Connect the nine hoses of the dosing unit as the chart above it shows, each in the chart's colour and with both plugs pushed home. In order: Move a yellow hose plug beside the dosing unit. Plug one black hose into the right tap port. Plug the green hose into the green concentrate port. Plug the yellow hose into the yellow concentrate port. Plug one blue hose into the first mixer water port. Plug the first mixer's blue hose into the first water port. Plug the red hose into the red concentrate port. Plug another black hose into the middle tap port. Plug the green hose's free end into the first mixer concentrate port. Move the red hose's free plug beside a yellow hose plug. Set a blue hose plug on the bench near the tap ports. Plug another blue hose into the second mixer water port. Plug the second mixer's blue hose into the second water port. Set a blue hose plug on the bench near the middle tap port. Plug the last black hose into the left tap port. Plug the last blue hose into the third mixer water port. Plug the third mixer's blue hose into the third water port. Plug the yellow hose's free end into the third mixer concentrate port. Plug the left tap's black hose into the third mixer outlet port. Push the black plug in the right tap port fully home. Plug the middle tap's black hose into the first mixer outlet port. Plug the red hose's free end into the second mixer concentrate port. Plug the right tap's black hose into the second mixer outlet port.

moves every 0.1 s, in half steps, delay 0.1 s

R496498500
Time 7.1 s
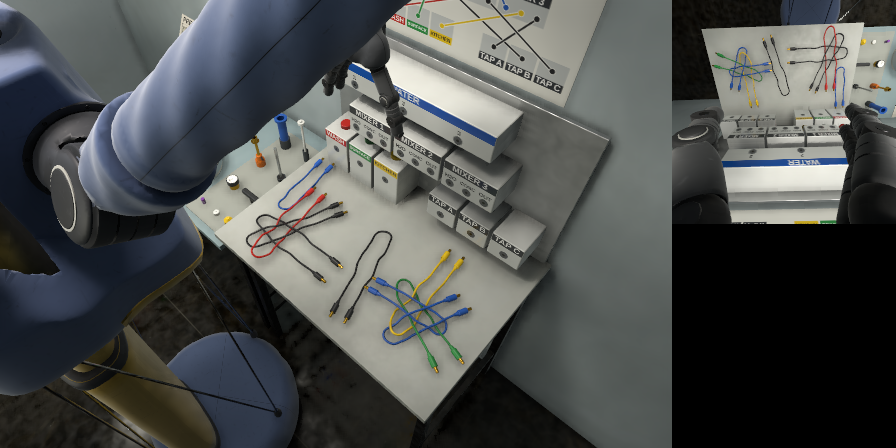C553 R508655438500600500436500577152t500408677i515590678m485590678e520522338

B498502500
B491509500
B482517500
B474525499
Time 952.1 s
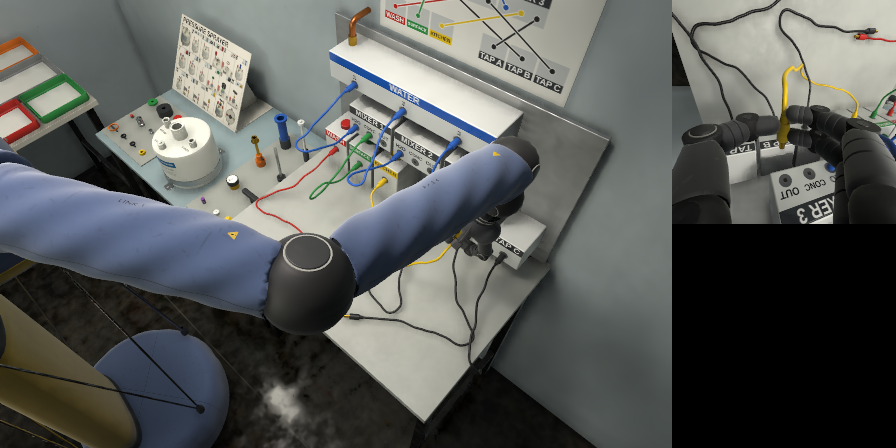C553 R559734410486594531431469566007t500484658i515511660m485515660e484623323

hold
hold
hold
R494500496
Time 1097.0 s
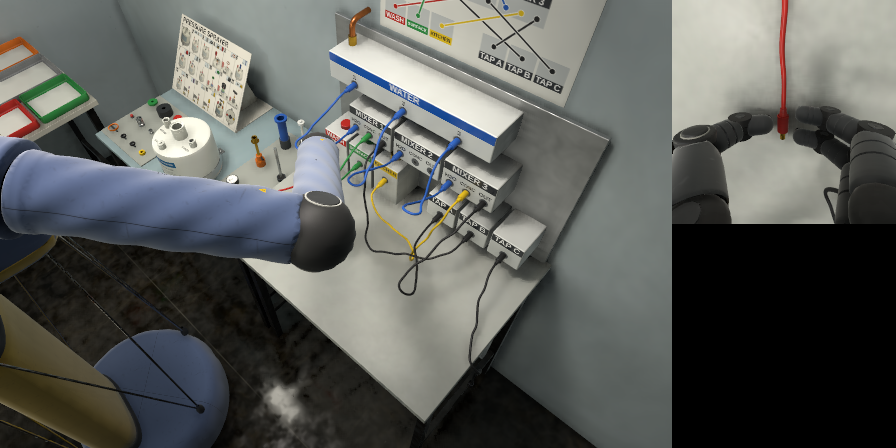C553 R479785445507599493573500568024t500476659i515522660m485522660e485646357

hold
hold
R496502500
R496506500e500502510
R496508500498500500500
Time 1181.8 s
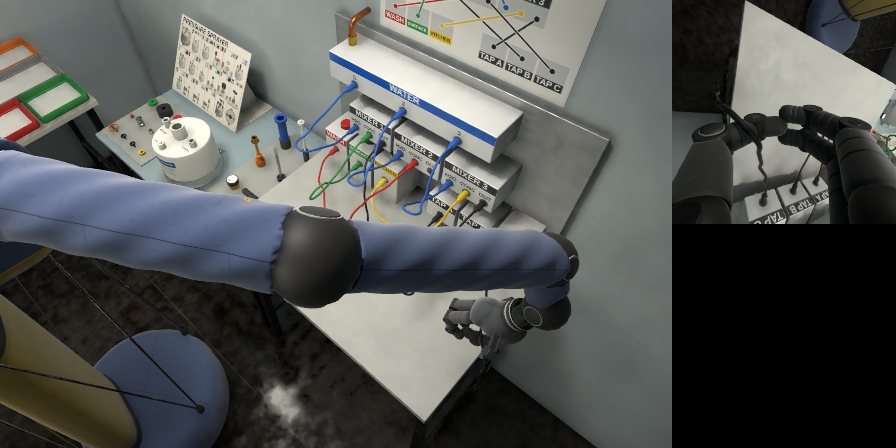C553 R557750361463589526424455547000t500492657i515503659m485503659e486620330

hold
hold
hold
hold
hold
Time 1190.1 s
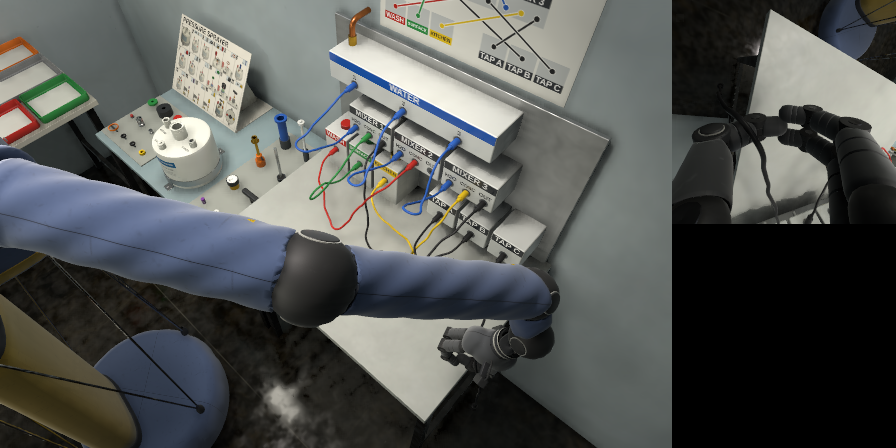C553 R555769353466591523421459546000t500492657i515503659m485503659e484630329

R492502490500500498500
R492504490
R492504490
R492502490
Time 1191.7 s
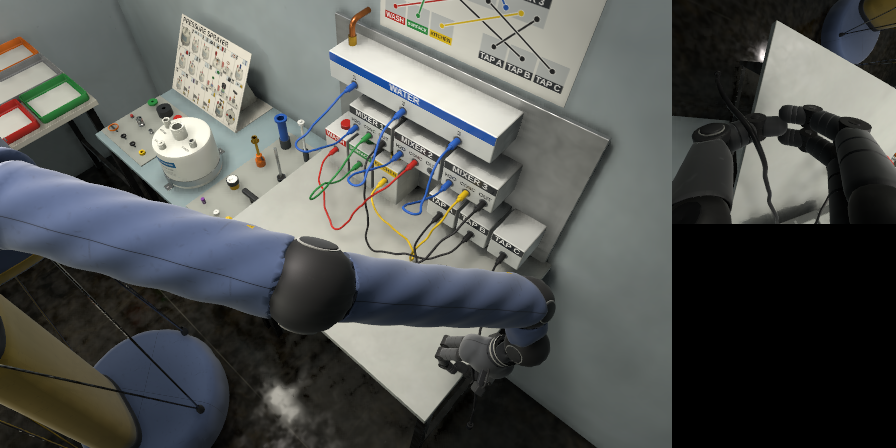C553 R554772350467592521420460545000t500492657i515503659m485503659e484631327

hold
hold
hold
hold
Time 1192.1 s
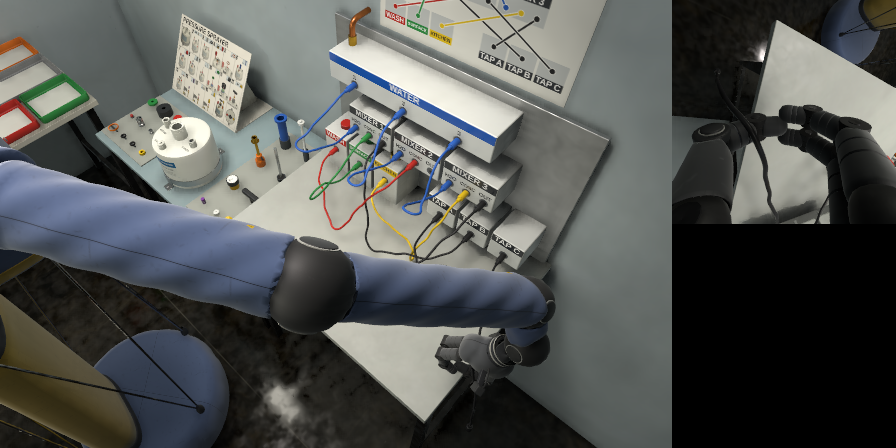C553 R554772350467592521420460545000t500492657i515503659m485503659e484631327

hold
hold
hold
hold
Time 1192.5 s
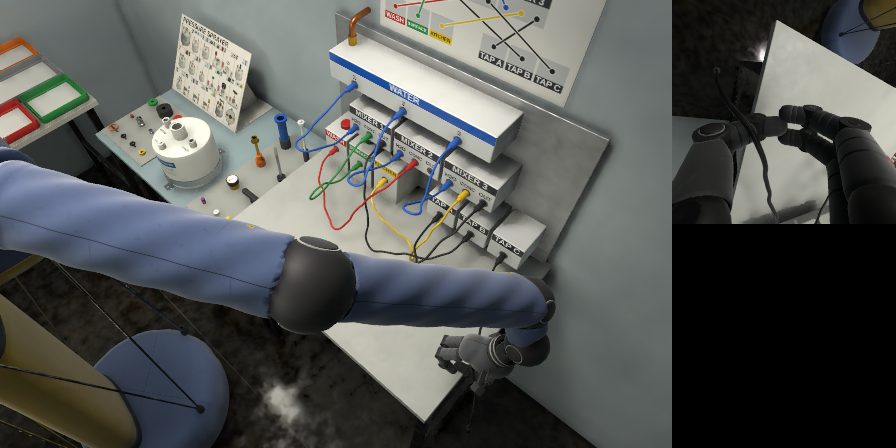C553 R554772350467592521420460545000t500492657i515503659m485503659e484631327

hold
hold
hold
hold
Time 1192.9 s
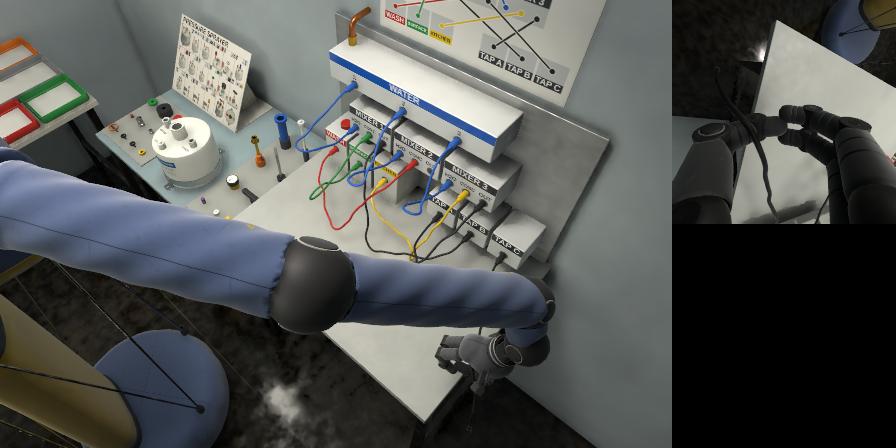C553 R554772350467592521420460545000t500492657i515503659m485503659e484631327

hold
hold
hold
hold
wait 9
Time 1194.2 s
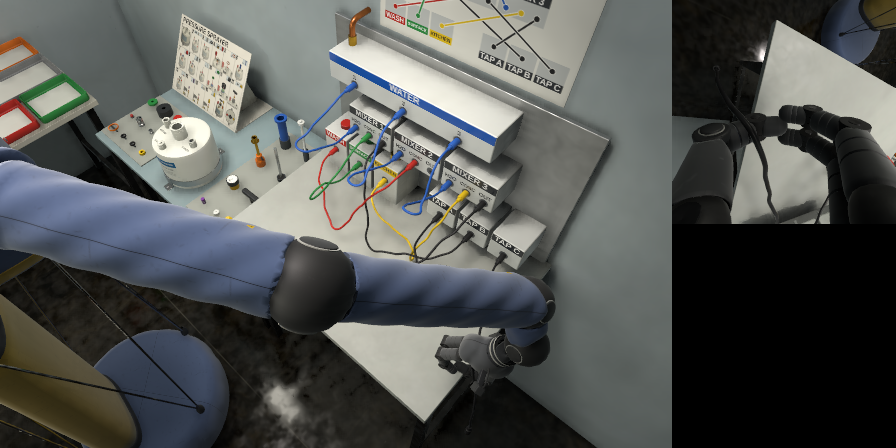C553 R554772350467592521420460545000t500492657i515503659m485503659e484631327

hold
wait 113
R502498494502502498500
R510502492504500494500
R518508490506498490500
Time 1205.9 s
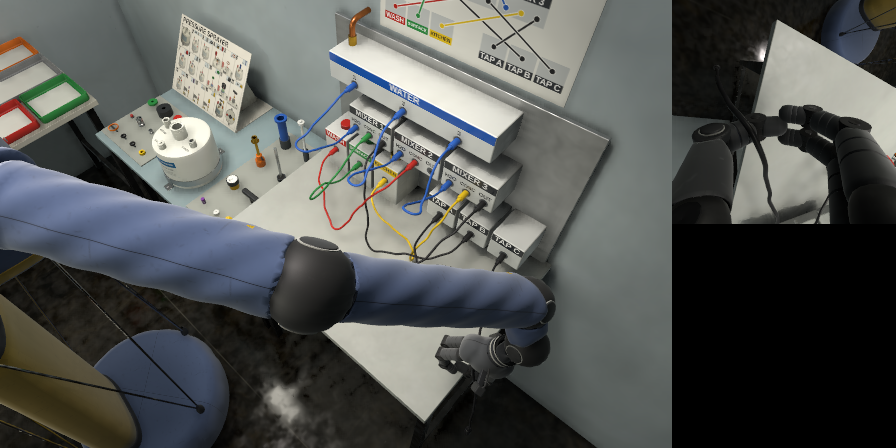C553 R555772350467592522420461545000t500492657i515503659m485503659e484631327

R524512488508496488500
R532516487508496486500
R538524489510496482500
R538530489512496480500
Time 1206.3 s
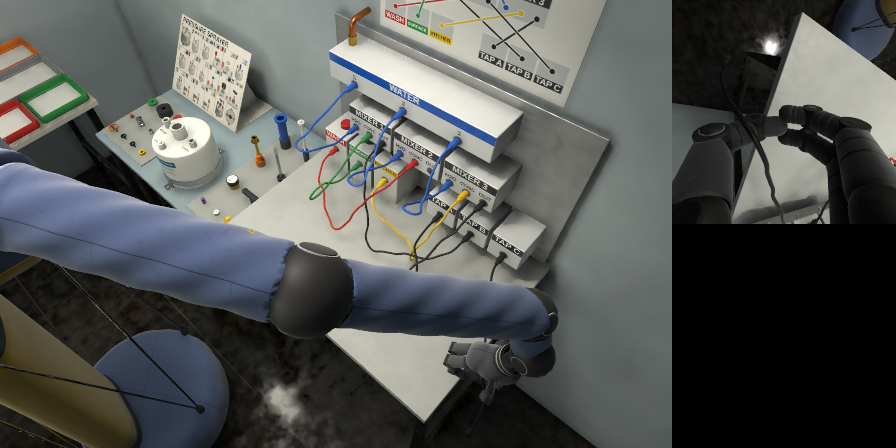C553 R561775348473593525416464541000t500493657i515503659m485503659e483635327

R534532487512498482500
R528528489510498484500
R522524492508498486500
R514516492508500488500
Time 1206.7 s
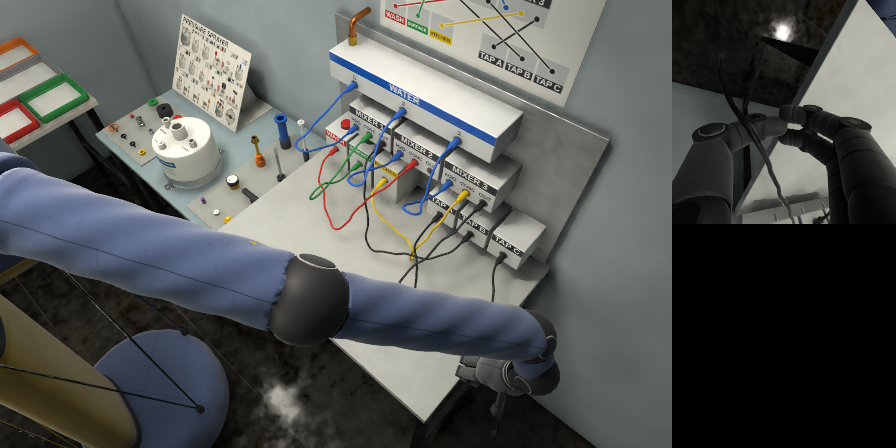C553 R569783346482593531411471536000t500493657i515503659m485503659e482643328

R510510492506500492500
hold
hold
hold
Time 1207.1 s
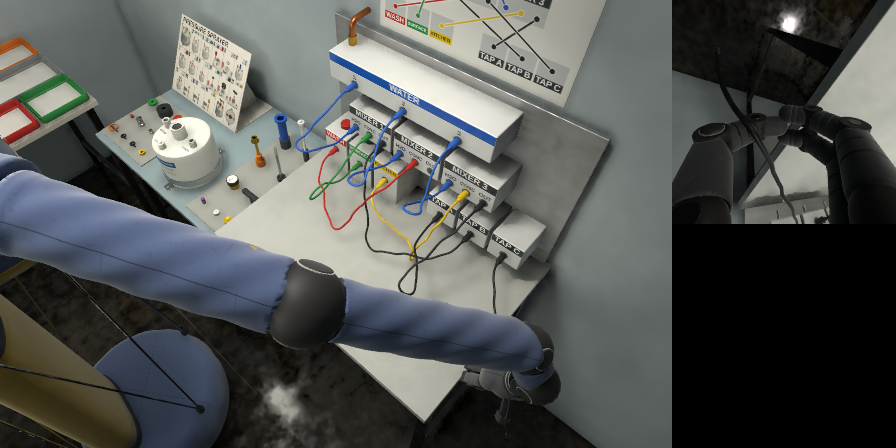C553 R572786346486593534409474533000t500493657i515503659m485503659e481647329

R494496496
hold
hold
hold
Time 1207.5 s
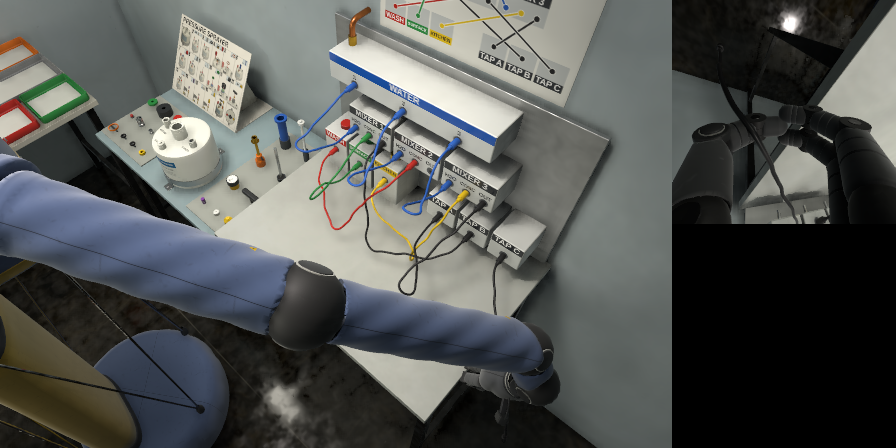C553 R572786346487593534409475533000t500493657i515503659m485503659e480647328

hold
hold
hold
hold
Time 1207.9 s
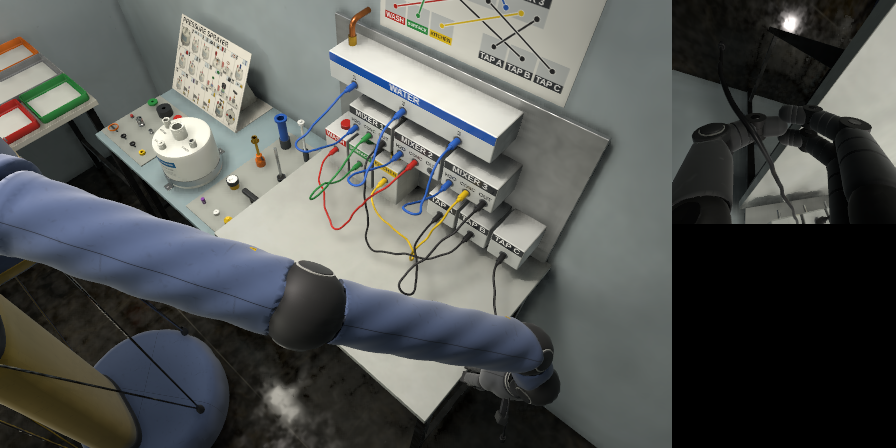C553 R572786346487593534409475533000t500493657i515503659m485503659e480647328

R494494494
R492496490502502498500
R490500486
R490500484
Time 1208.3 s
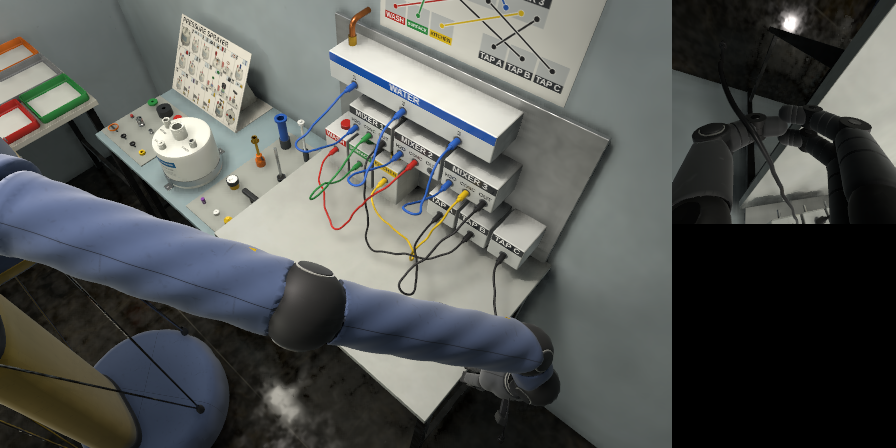C553 R572787346487593535409475533000t500493657i515503659m485503659e480647327

R490500488502500498500
R490500488
R490502488
R492500490
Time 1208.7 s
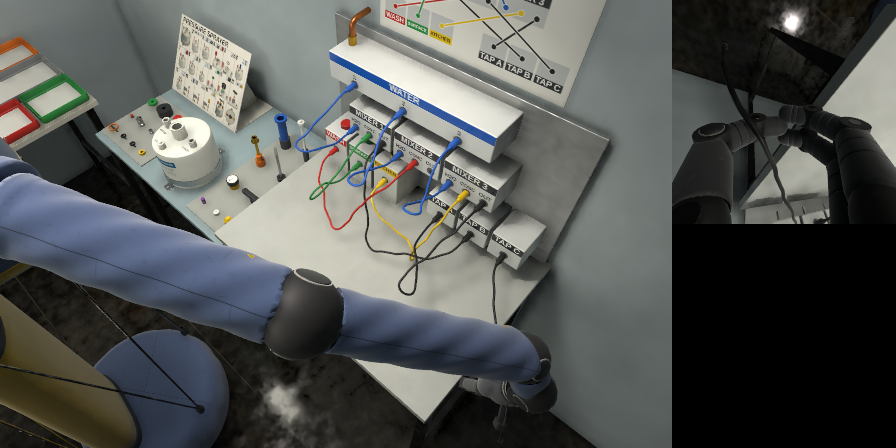C553 R571788343488593535409476533000t500493657i515503659m485503659e479647324

R490500488
R490500488
R490502486502500498500
R490502488
